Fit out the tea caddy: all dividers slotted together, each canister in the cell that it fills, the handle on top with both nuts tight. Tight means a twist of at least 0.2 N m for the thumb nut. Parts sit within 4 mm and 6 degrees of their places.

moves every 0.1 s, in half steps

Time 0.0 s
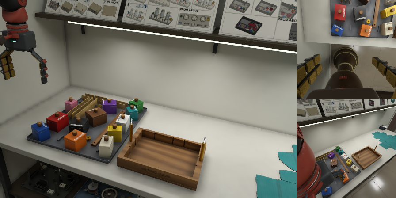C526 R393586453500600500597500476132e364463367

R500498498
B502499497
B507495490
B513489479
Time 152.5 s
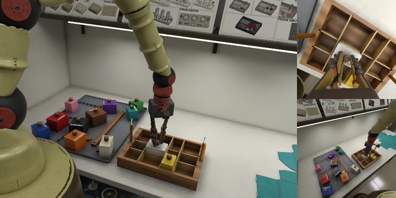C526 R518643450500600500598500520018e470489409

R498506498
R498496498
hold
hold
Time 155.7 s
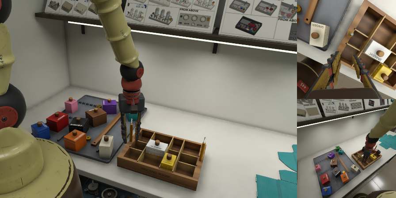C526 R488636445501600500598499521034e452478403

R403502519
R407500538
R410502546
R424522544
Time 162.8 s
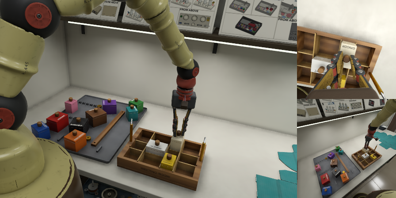C526 R540638461500600500600500492019e480496413

R498510500
R498510500
R498508500
R500506500
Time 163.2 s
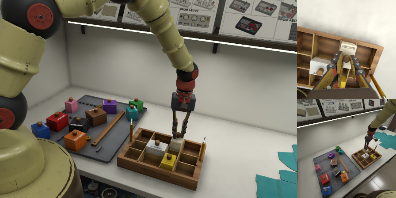C526 R540641461500600500600500492019e481497414

R500508498
R500510498
R500508498
R498508498
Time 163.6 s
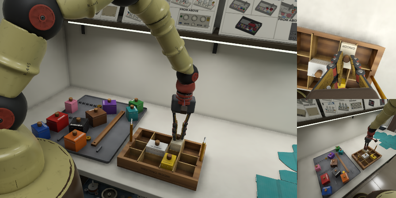C526 R541643461500600500600500492019e481499415

R498508498
hold
hold
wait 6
R500496500500500500515
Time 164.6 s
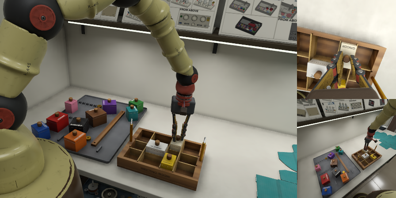C526 R541644461500600500600500492019e482500415

hold
hold
hold
R498498498
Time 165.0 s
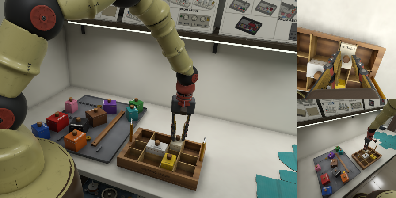C526 R541644461500600500600500492034e482500415

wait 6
R498496498
hold
hold
hold
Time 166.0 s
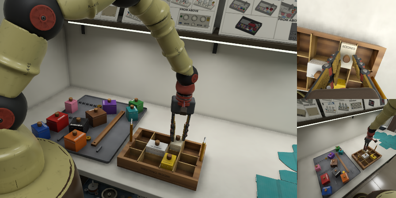C526 R540644461500600500600500492034e482500415

R496472498500502500500
R491450495
R463444486
R429462472
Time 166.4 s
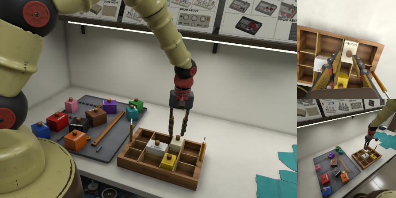C526 R536637459500600500600500491034e478494412

R409480465
R405492465
R403498467
R403500467
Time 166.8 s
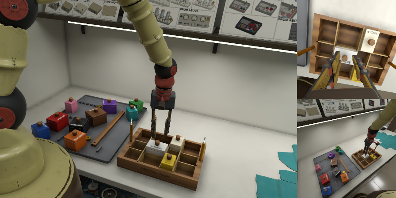C526 R517635453501600500600499491034e467486408

R401498466
R399496464
R399498464
R401498470
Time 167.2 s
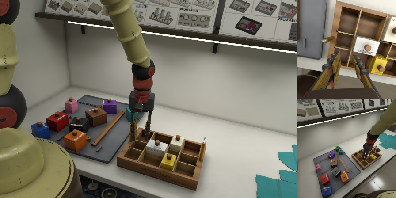C526 R497636446501600500600499491034e457480404

R401498488
R402496509
R403496523
R402498527
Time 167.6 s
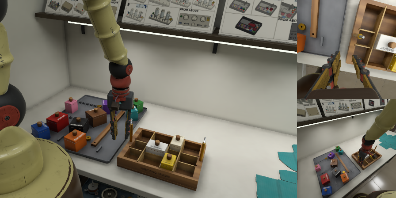C526 R477635448501600500600499491034e446477404

R402496529
R402496527
R404496529
R404498529
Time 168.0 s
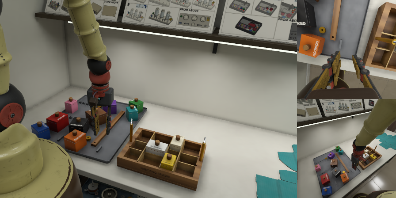C526 R458636454501600499600499491034e437475406

R404498531
R402498533
R402500533
R404504533
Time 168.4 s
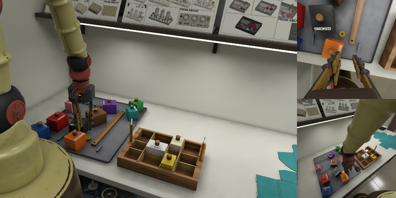C526 R438636461501600499600499491034e428475410

R420522527
R439542519
R467548508
R488540503
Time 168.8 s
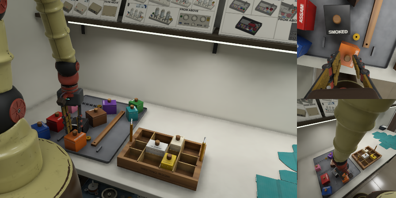C526 R428644464501600499600499491034e423480417

R500522500
hold
hold
hold
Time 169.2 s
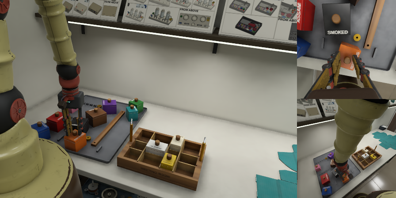C526 R428646464500600500600500491034e423482419

R499498492
R499498490500500500466
R499498490
hold
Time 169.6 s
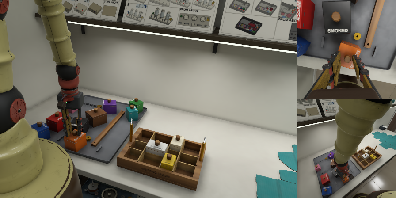C526 R428646463500600500600500491029e423482419

hold
hold
hold
hold
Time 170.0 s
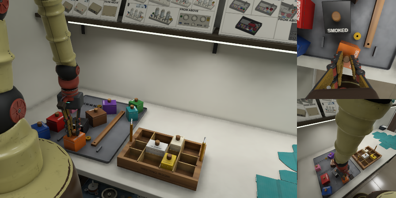C526 R428646463500600500600500491019e423482419

hold
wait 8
R500472496
R500446496
R502416496
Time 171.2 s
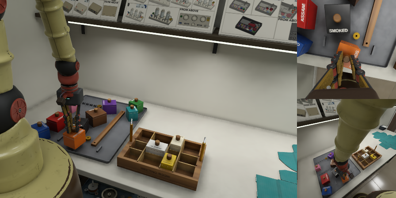C526 R428640463500600500600500491018e423479415

R505404495500502500500
R515402490500506500500
R532416486500512500500
R559448477498520500500
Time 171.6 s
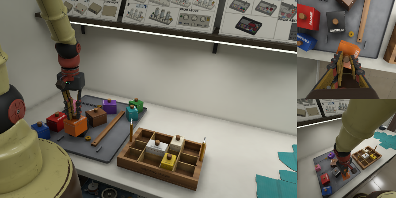C526 R432623461500600501599500486018e422469401

R584478471498530500500
R598496467498534500500
R600498467500536498500
R597496465500536496500
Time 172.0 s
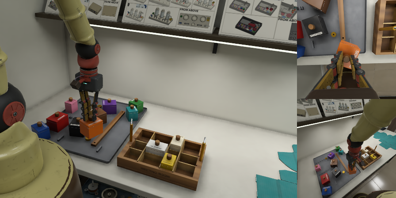C526 R451622455499600500593501463019e429468397

R595494465500536496500
R593494464498534498500
R594494467498534498500
R595496465498536498500
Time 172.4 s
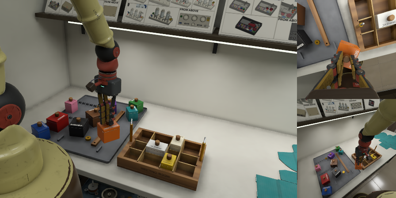C526 R469621449499600500581501442019e435469395

R597496463500536498500
R597498461500536498500
R599500461498534498500
R595500463498534498500
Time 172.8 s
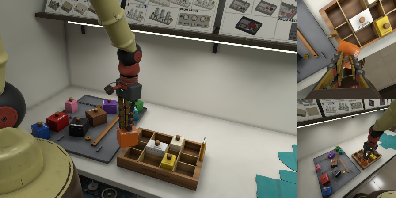C526 R489622442499600500565501424019e444470394

R593500462498536498500
R595498463500536496500
R599496463500536496500
R599496463498534498500
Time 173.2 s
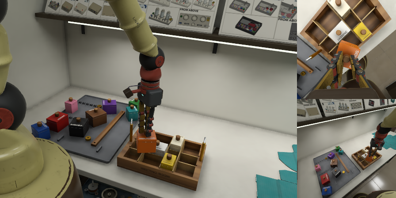C526 R507622435500600501545501411019e453472393

R601496463498534498500
R599498463498536498500
R599494465500536498500
R599494465500536498500
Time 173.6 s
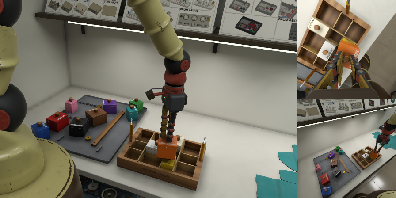C526 R527621428500600500522501402019e463476392

R596498467500534498500
R580522473500528498500
R561544481498522498500
R531552490498512498500
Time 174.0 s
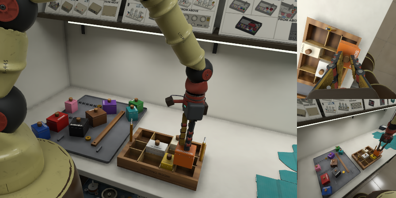C526 R542627423499600500504500400019e475482392

R512542497
R500520502
R494506499
hold
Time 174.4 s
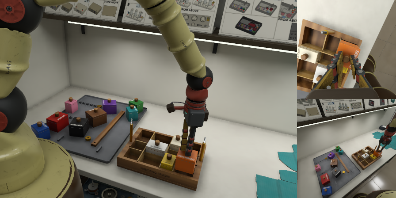C526 R543632423500600500503500400018e478485393

hold
hold
hold
hold
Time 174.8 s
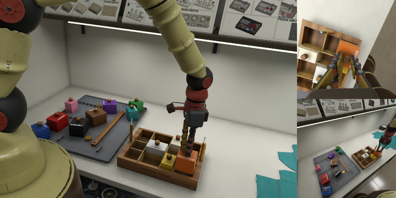C526 R543632423500600500503500400018e478486393

R498496502
hold
hold
hold
R496496498500502500500
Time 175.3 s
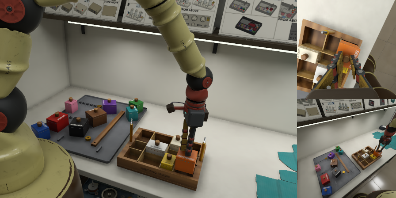C526 R543632424500600500503500400018e478486393

R495498495
R495500495500502500500
R496502498
R498502500
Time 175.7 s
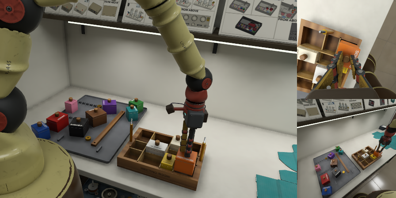C526 R543633423500600500502500400018e478486393

R498506498
R498508498
R498510498
R498508500
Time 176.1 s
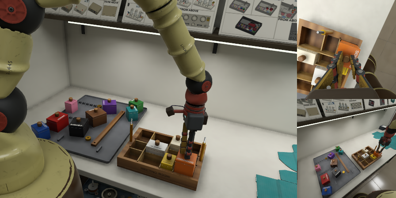C526 R543635423500600500502500400019e479487393

R496508498
R496508498
R498508500
R498508500
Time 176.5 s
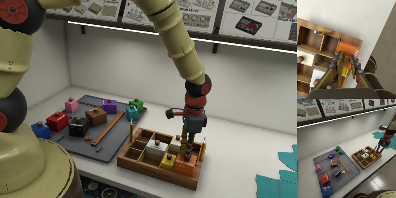C526 R543638423500600500502500400018e481488394

R498508500
R496508498
R496508498
R496508498
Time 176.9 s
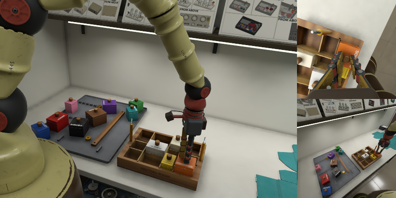C526 R543640423500600500502500400018e482490394

R498508498
R498508498
R496508498
R496510498
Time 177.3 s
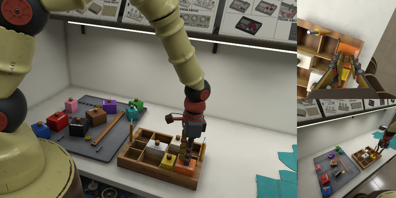C526 R543643423500600500502500400019e483491395

R496508498
R496504498
hold
hold
R496496498500500500515
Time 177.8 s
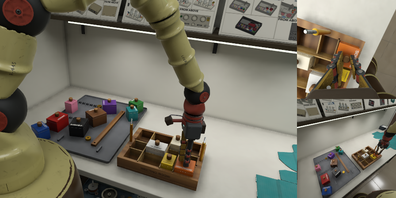C526 R543644423500600500502500400018e483492395

hold
hold
hold
hold
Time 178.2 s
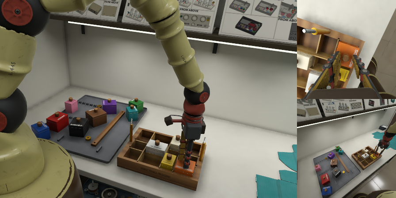C526 R543644422500600500502500400034e483492395

hold
hold
hold
R498474500
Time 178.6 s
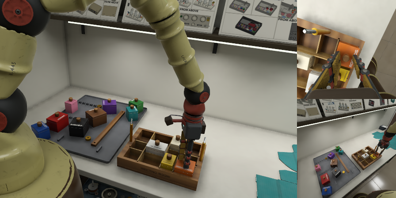C526 R543644423500600500502500400034e483492395

R492452501
R462446514
R427464526
R406484533
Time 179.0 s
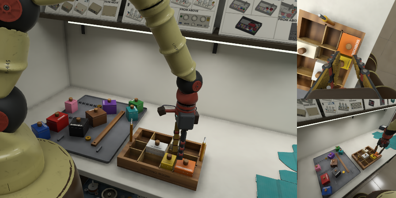C526 R534636426501600500502500400034e476485394

R401494537
R403498535
R407496536
R406498533
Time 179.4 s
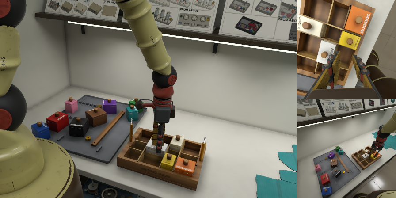C526 R515636433501600500502500400034e466481398

R405498535
R403498535
R405498535
R405496535
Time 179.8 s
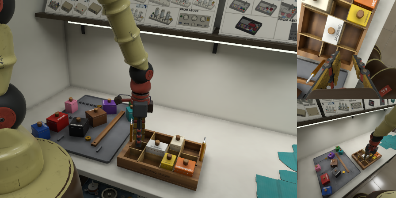C526 R496636441501600500502500400034e456478401

R405496535
R405494537
R405496537
R410496548
